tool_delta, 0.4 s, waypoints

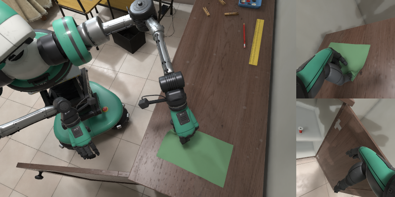R -309 753 205, 0 100 0, 42 0 -91, 96, tips 15 -12 123, 21 106 124, 4 106 125, -13 107 122, -28 104 102. L 59 639 193, 0 100 -1, -38 1 93, 15, tips 15 -26 125, 15 -69 126, 6 -43 74, -10 -40 66, -21 -39 60. Camera 1454, -7 88 48, 100 8 0

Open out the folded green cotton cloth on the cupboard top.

R500500500 L500500502500500500485t501489497i501514497m500500495r501500495l501499496
